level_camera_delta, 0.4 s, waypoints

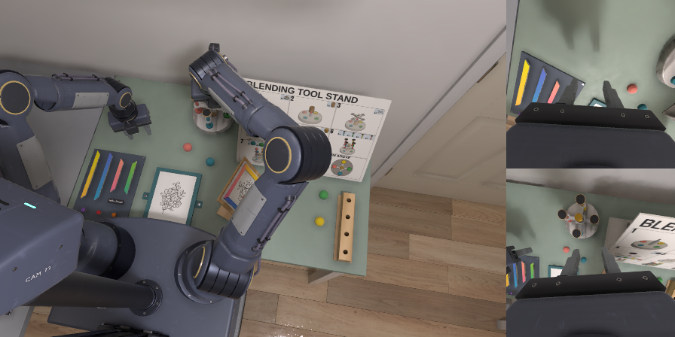R -98 859 547, -1 96 26, 100 0 5, 41. L -359 1011 523, 0 100 0, 96 0 28, 48. Base. Camera 1105, 0 93 37, 100 0 0

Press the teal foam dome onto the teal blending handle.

R580500442496506500500 L500500500500500500500 B500500500
